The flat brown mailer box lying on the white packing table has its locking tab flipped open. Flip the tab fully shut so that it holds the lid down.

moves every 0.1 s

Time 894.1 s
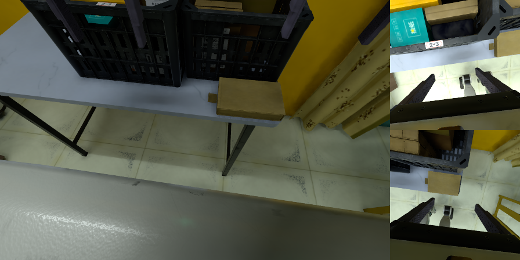C560 R559547326500600500599500486128e606512277 L455554335500600500599500486128e397520301

L500500500500500500460
L505503501501500500460
L513507502503500500460e502494500
L522512503505500499500e504488500
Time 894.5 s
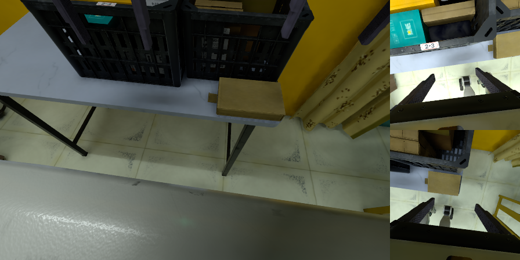C560 R559547326500600500599500486128e606512277 L459556336500600503599501486118e398519301

L530516504507500499500e506491502
L534521505508500498460e512499507
L536524506509500498460e516505510
L537527507510500498460e517509511
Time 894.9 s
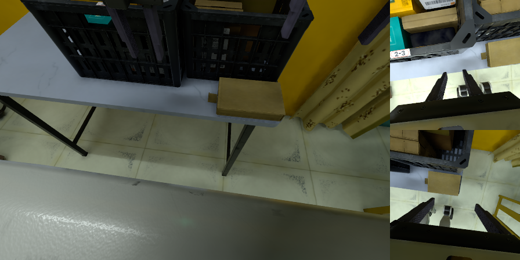C560 R559547326500600500599500486128e606512277 L474566338501599516599501486038e403517304

L537528507510500498460e519509511
L535529507509499498472
L533531507509499498500
L532532507510500498500
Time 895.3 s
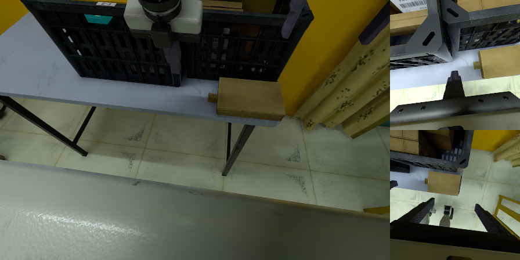C560 R559547326500600500599500486128e606512277 L490580341503596529599501487000e412522309

L531532507510500498500
L527530506507500498500
L522527505
L516523504
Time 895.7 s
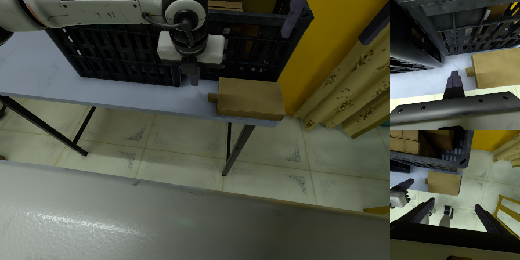C560 R559547326500600500599500486128e606512277 L501592344505593537599500487000e422528312

L512518503
L507511502
hold
L500500500
hold
